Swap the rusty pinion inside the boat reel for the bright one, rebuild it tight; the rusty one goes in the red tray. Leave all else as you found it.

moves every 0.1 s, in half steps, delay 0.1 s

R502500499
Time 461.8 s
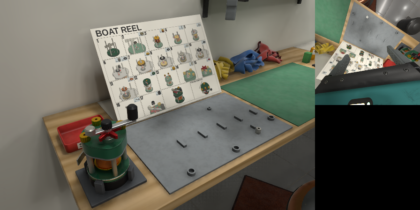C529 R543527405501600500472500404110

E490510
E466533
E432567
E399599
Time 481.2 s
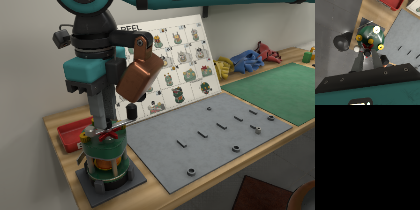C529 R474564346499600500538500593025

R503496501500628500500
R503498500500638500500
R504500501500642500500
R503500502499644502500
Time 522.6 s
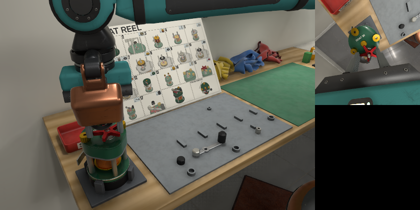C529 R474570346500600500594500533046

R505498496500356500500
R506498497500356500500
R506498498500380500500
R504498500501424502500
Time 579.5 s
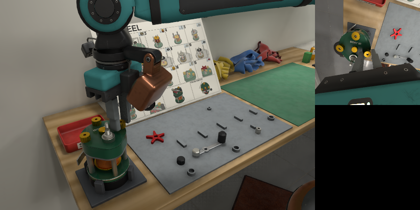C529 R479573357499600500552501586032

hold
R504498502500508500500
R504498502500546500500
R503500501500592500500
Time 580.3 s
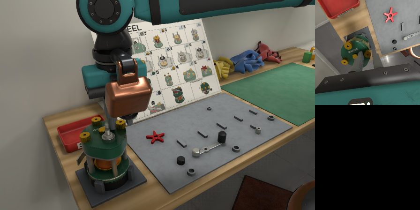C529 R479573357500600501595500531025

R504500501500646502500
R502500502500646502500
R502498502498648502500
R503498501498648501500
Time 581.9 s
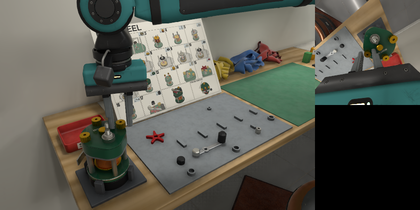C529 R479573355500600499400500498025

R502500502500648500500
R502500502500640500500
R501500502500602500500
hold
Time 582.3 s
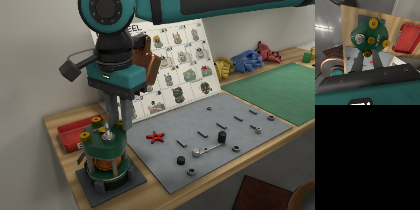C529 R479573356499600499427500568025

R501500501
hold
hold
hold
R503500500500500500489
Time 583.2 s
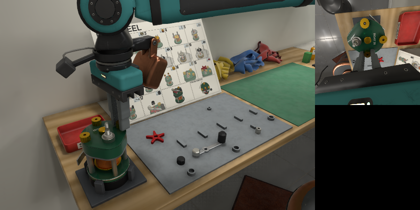C529 R479573356499600500434500575019

R503500503500430500500
R504498501500390500500
R503498500500366500500
R503498501500356500500
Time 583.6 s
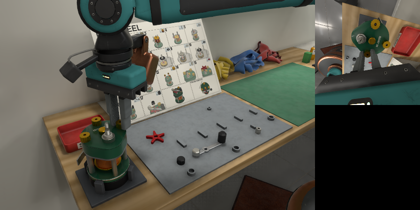C529 R479573356500600499410500543019

R503500501500354500500
R502500502500352500500
R502500502500354500500
R503500503500354500500
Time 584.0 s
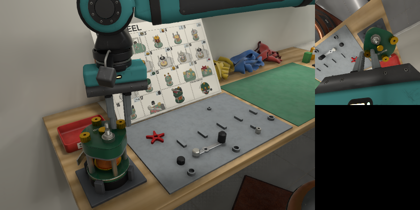C529 R479573355500600499407500463019

R504500502500354500500
R503500503500352500500
R502500503500352500500
R503502501500352500500
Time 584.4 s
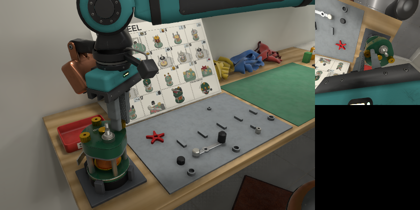C529 R480573356501600500465500406019

R502502501500354500500
R502502502500354500500
R502502502500354500500
R502502501500352500500
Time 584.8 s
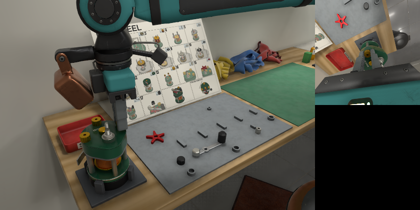C529 R480573356501600500546500411019

R502502501500352500500
R501502501500352500500
R501502502500354500500
R503502501500354500500
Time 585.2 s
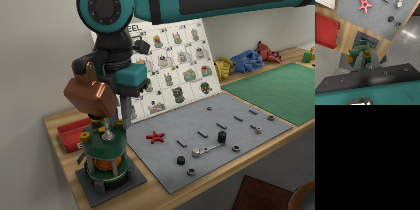C529 R480573357500600501599500485019

R502500502500354500500
R502500502500352500500
R502500501500352500500
R502500501500378500500
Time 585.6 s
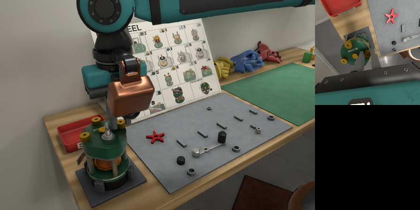C529 R479573357499600500584500555019

R502500501500422500500
hold
hold
hold
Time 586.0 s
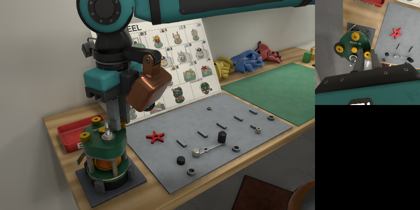C529 R479573356499600500553500585019

hold
R501500502500500500515
R501500502500500500507
hold
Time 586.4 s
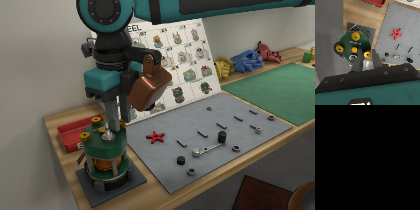C529 R479573357500600500552500585027

hold
R503500501500508500500
R504500502500546500500
R504498502500590500500
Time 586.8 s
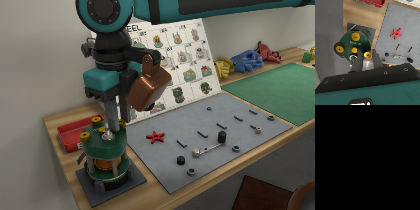C529 R479573357500600500558500582026

R504498502500624500500
R504500502499640501500
R503502502499646502500
R504500502499648502500
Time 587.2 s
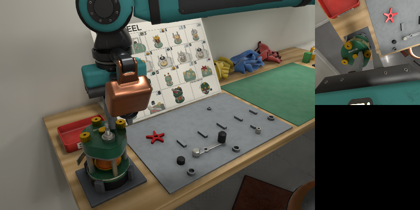C529 R479573357500600501595500532026

R502500502500648500500
R502500502500646500500
R502500502500646500500
R504500500500646500500
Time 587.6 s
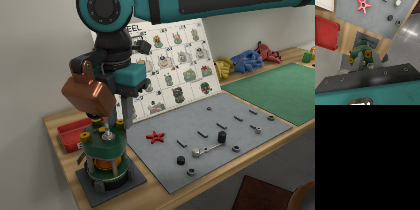C529 R480573357500600501582500442026

R504498499500648500500
R503500500500648500500
R502500501502648501500
R502500501501646503500
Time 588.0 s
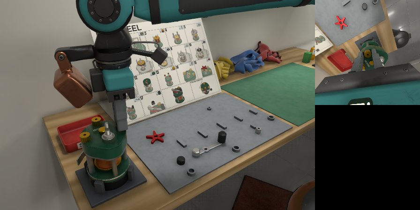C529 R480573356501600500522500402026

R502500500500646502500
R504500500500646500500
R504500501500648500500
R503500501500648500500
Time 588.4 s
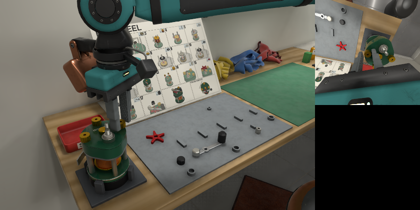C529 R480573356501600500443500418026

R501500502500648500500
R502498501500646500500
R502500501500646500500
R502500500500646500500
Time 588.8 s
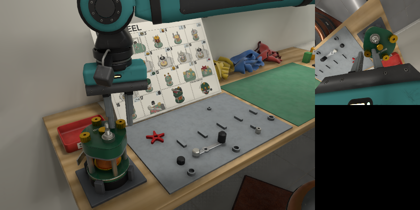C529 R479573356500600499401500488026

R502500500500646500500
R500500502500640500500
R501500502500602500500
hold
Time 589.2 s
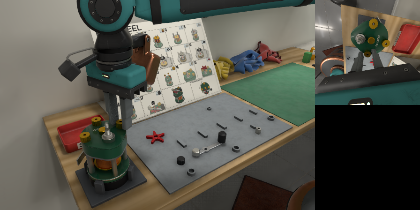C529 R479573356499600500423500563026

hold
hold
hold
hold
R504500501500500500488
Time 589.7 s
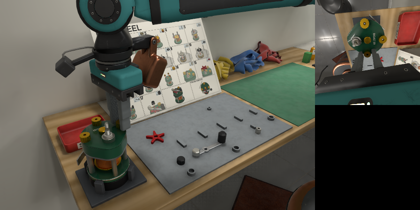C529 R479573356500600500434500575026

hold
hold
R501498501
R501498501500476500500
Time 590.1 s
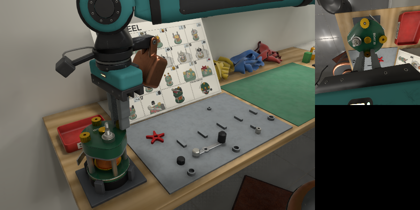C529 R479573356500600500434500575019

R503498503500430500495
R503498503500390500500
R501500502500366500500
R503500501500358500500
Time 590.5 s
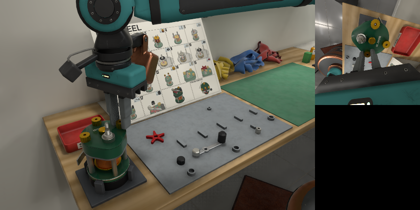C529 R479573356500600500406500534019

R503500501500354500500
R502500502500352500500
R502500500500352500500
R502500501500352500500
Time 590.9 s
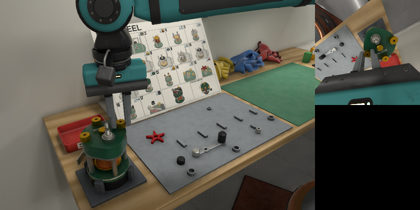C529 R479572355501600500407501463019

R502500501499354502500
R502500501499354502500
R501500502498354501500
R501500502500352500500
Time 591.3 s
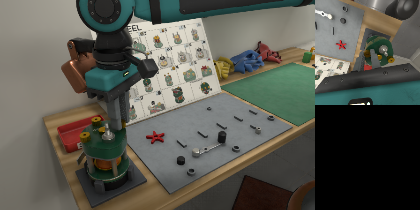C529 R480572356501600500475501403019

R502500501500352500500
R502500502500352500500
R502500502498354500500
R502500501498354499500
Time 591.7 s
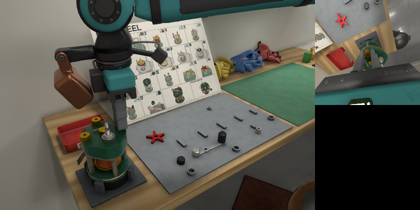C529 R480572356500600501546501411019

R502500501500354500500
R501500501500352500500
R504500502500352500500
R503500503500352500500
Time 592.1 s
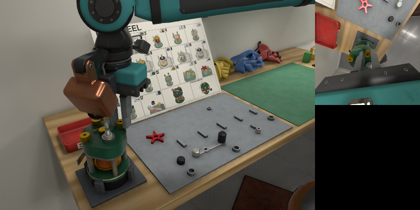C529 R480572357500600501597500475019

R502500502500354500500
R502500502500354500500
R503500503500354500500
R504502502500352500500
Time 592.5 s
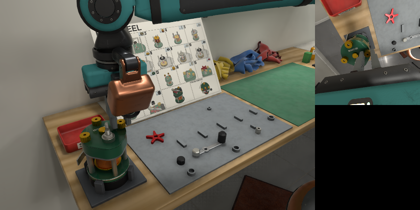C529 R479572357499600500584501554018

R503502503500352500500
R504502502500378500500
R503502501502422499500
hold
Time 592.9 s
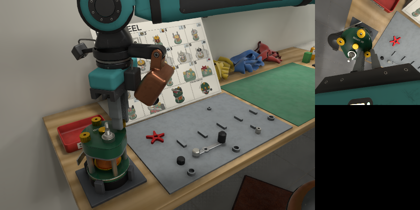C529 R479572356499600499522501597018

hold
hold
hold
R502496502
R502492502
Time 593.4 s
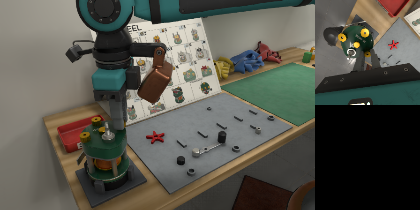C529 R479572356500600500513500599018

R502490502
hold
hold
hold
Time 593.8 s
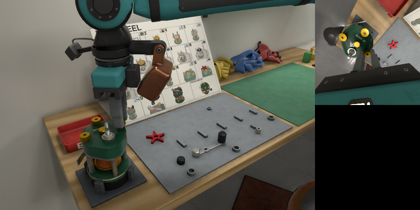C529 R479571356500600500513500599018

hold
R500490502
R500476502
R502456502
R506442503500502502500
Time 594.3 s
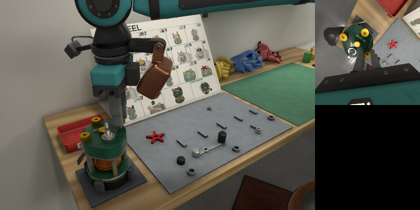C529 R479570356500600500513500599018

R517442508500512502500
R532454514500526500500
R554474524498548500500
R575490530498568500500
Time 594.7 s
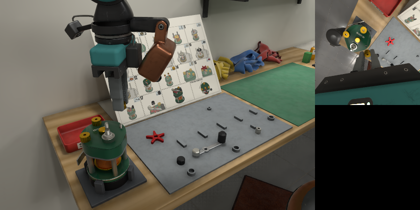C529 R480561357499600500518500598018

R595498539500584500500
R603506542500594500500
R594524541500588500500
R576548534500572500500
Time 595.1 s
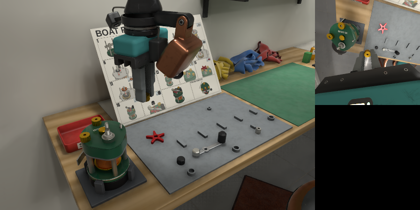C529 R496560364499600500563500577018

R556580525500552500500
R536606516500534500500
R522626511
R512636508
